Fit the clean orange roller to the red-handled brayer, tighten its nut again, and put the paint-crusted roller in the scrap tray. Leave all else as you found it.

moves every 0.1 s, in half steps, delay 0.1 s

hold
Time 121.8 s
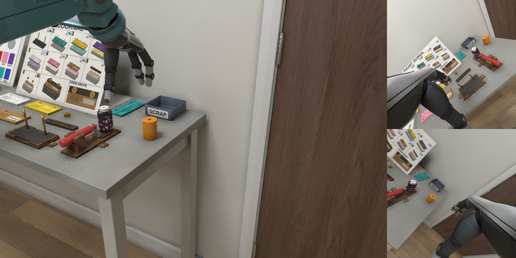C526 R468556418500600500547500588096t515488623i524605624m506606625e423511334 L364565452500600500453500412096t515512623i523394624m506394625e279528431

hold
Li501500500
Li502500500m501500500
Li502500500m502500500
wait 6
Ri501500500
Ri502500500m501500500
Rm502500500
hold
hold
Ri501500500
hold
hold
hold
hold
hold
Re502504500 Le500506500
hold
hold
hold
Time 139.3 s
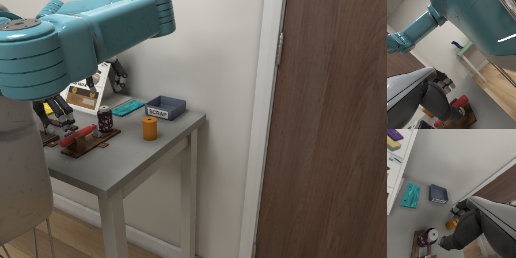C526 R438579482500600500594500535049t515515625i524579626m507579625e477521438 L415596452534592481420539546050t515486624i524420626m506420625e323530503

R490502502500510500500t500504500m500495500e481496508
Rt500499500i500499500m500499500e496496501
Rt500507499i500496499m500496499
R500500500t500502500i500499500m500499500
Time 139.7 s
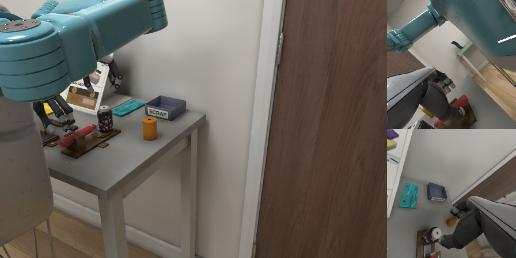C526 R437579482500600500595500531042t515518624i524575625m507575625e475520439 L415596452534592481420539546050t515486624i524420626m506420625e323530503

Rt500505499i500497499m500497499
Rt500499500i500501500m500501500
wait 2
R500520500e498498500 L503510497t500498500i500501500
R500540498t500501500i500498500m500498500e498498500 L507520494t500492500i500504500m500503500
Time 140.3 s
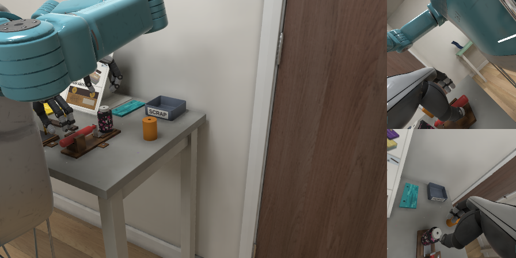C526 R437579483500600500595500531039t515520624i524574625m507574625e475520439 L415596452534592481420539546050t515486624i524420626m506420625e323531503

R501552496t500505500e497510503 L510528491t500498500i500501500m501500500
R501552496t500502500i500499500e500520502 L510530491t501490499i500505499m500505499
R500548498t500503500i500499500m500499500 L510528491t500501500i500502500m500502500
R500536500t501513497i499493499m500494498 L509522494t500496500i500503500m500502500
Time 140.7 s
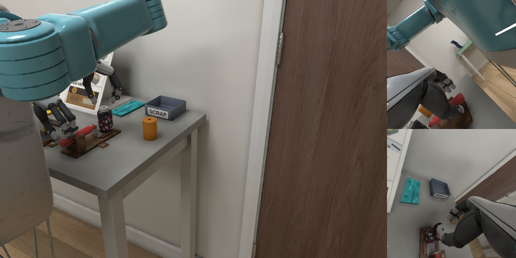C526 R437590482500600500595500531034t515523624i524572625m506572625e474523440 L417601450534592480420539546040t516479624i523424625m506424625e325539503

R500522500t500501500i500500501m500500501 L503512495t499504501i500500501
Rt500508498i500496499m500496499
Rt500495501i500502500m500501501 Lt500503500i500499500
Rt500495501i500498500m500498500 Lt500496500i500504500m500502501
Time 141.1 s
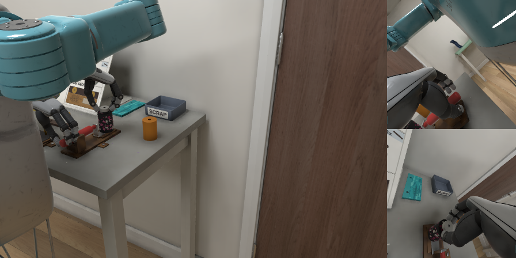C526 R437594482500600500595500531025t515528623i524568624m506569624e474525440 L418604449534592481420539546042t515481625i523425626m506424625e325541503

Rt500495501i500498501m500497501 L500502500t500490500i500510500m500508501
Lt500488500i500512500m500512501
Ri500496500m500496500 Lt500495500i500507500m500511500
Rt500504500i500499500m500499500 Lt500496499i500504499
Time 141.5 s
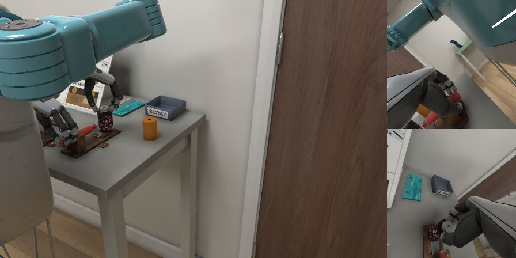C526 R437594482500600500595500531027t515523624i524566625m506565625e474525440 L418604449534592481420539546021t515471625i524435626m506435626e325541503

Rt501514497i499495498m500495498 Lt500495498i500504498m500502498
Rt500504500i500498500m500499500 Lt501488497i499507498m500504497
Ri500499500 Lt502483494i499510497m500507496
Rt501512497i500494498m499494498 Lt502479493i498512497m499510496
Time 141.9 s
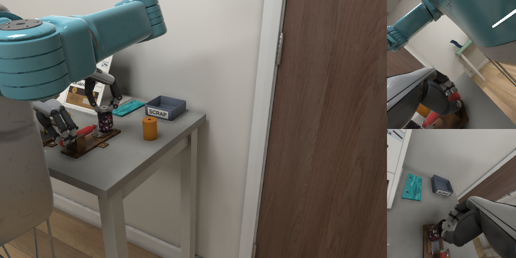C526 R437594482500600500595500531023t515527624i524565625m507564625e474525440 L418604449534592481420539546017t515469624i524437625m507436625e325541503

Rt503524492i499488496m499489495 Lt502481493i498512496m499509496
R500500500500496500500t503528489i498486495m499487494 L500498500t502481493i498513496m499510496
R500500500500476500500t503527490 Lt502482494i499512496m500509496
R500500500500452500500t503525491m500488495 Lt502483495m500508497
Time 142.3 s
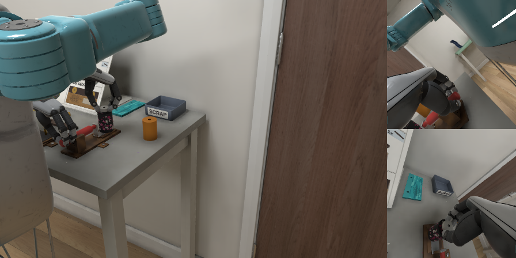C526 R437594482500600500593500538018t515530623i524564625m505562624e475525440 L418604449534592481420539546017t515468624i524437625m506437625e325541503

R502498500500430500500t503524492m500489496e548472475 Lt502484495i498511497
R502500502500414500500t501522492i498487496m500492497 Lt501485495i498510497m499507497
R500500502500404500500t497519494i499490498m500496499 Lt501486496i498509497m499506498
R500500502500402502500t493516495i500491498m501500500e569482452 Lt501488496m500505498
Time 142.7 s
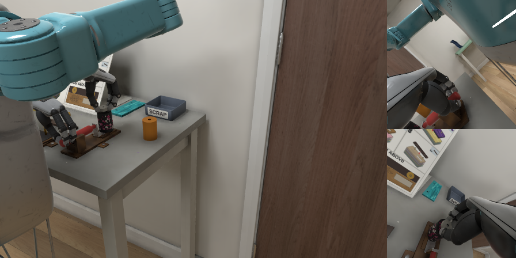C526 R437594482500600500557500582017t523529624i523565625m506557623e486520433 L418604449534592481420540546017t515469624i524437625m506437625e325541503

R500500500500402502500t490513496i500491498m501501501 Li499508497
R500500500500408500500t489510497i500492498m501502501e556482450 Lt501488497i499508498
R500500500500440500500t491507498i499493498
R500500500500476502500t497505499i499495499 Lt501485496i499509498m499506498
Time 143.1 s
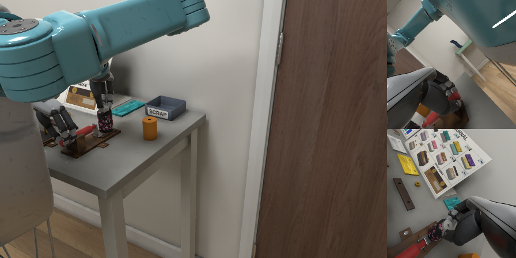C526 R438594482500600500501500600019t513530624i525564625m506563625e496517424 L418604449534592481420539546017t515469624i524437626m507437625e325541503

Rt500504499i499495499 Lt501486496i499509497
R500500500500500500500t501505499 Lt501488496m500505498
Lt501490497i499508498
Rt501505499 Lt500491497i499507498m500504499
R500500500500488500500
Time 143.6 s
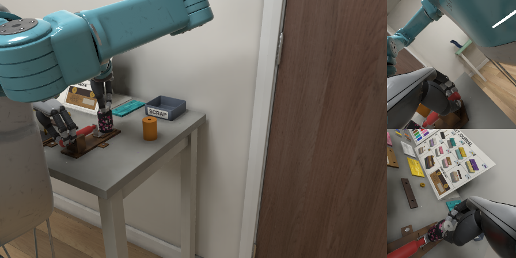C526 R438594482500600501499499600020t513528624i524564626m507563625e497517424 L418604449534592481420539546018t515469624i524437626m507436625e325541503

R500500500500466500500m500498499
R500502500498442500500t501506499
R498502500498424500500e505464485
R498502498498418500500e481438498
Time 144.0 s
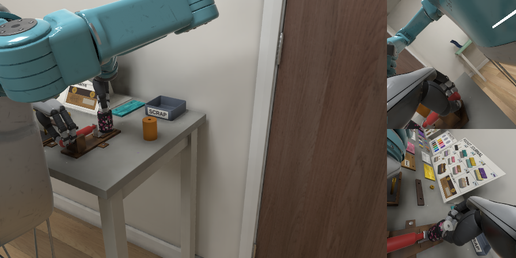C526 R438594482500600500463500593020t514529624i524564626m506563625e499513420 L418604449534592481420539546018t515469624i524437626m506436625e325541503

R500500498500432500500t502507498i498495498
R500500502502450502500m500497499e491486504
R498500502502458502500
R498500502500458500500t501510498i499493498m500496499e535574490
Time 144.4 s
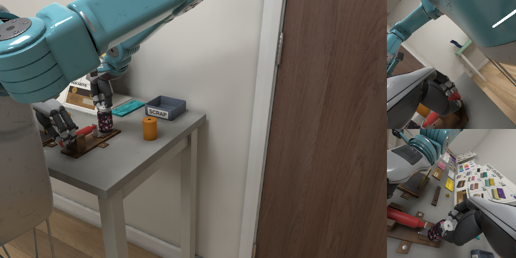C526 R437594482500600501429499571019t515528624i523564625m506562625e498509421 L418604449534592481420539546018t515469624i524437626m506436625e325541503

R500500500500456500500t501515496i499491497m500495498e533590491
R500500498500440498500t501516495i499490497m500494498e520608498
R500500500500420500500e498612511
R500500500500406500500t501515496
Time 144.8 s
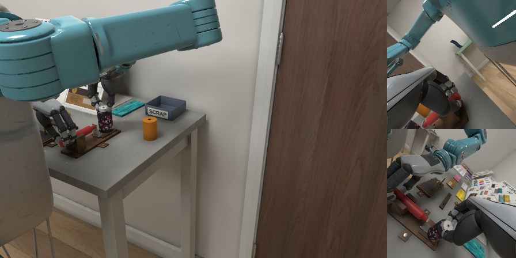C526 R437594482500600500406500535018t515529624i524564625m506562625e501530420 L418604449534592481420539546018t515469624i524437626m506436625e325541503

R500500500500398500500t501514496
R498500498502392500500t501513496
R498502498502390500500t501512497i498491498m500495499e414508565
R498500498502390498500m500496499
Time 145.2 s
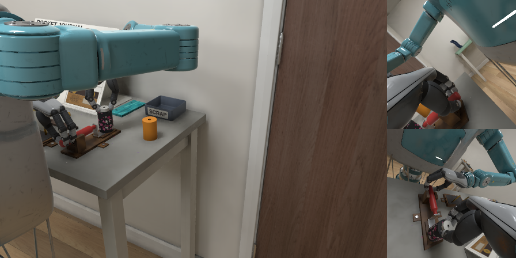C526 R437594482499600501408499462019t515529624i524563625m506561625e488538432 L418604449534592481420539546018t515469624i524437626m506436625e325541503

R500500500501390496500i499492498
R500502500501392496500t501511497i499494498
R500502500501392496500t501509498m500498499e402486539
R500500500501402496500t501505499i499497499m500499499
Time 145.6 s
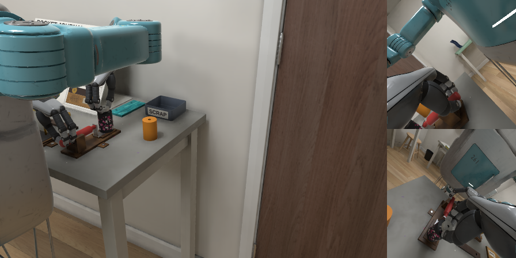C526 R437594482498600500461499408019t515528624i524563625m507561625e468537442 L418604449534592481420539546018t515469624i524437626m506436625e325541503

R500500500501420496500t499500500i500500501m500500501
Rt499499500i500501500m500501500
R502502502501510496500t499499500i500501500m500502500
R504502501502556498500t499499500i500502500m500503500
